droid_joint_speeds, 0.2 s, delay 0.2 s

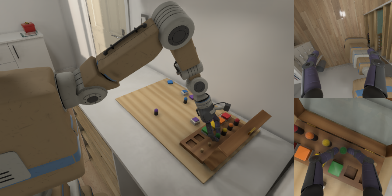R joints 26 133 -96 107 -41 0 -53, -121 -716 47, -40 -30 -87, -59 81 0, 22, tips 0 -20 146, 0 19 147. L joints 143 9 -147 68 -73 62 -139, 453 279 249, 0 0 -100, 0 -100 0, 126, tips 0 75 146, 0 -74 147. Torso joints 465. Base. Camera -452 -269 577, 75 -32 -58, -40 -92 -1

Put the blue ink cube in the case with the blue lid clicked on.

[-0.04, 0.11, 0.07, 0.05, -0.03, 0.07, -0.02, 0.79, 0.000, 0.000, 0.000, 0.000, 0.000, 0.000, 0.00, 0.00, 0.00, 0.00, 0.00, 0.00, 0.00, 0.00, 0.000, 0.000, 0.000, 0.000, 0.000, 0.000, 0.000, 0.000, 0.000, 0.00]
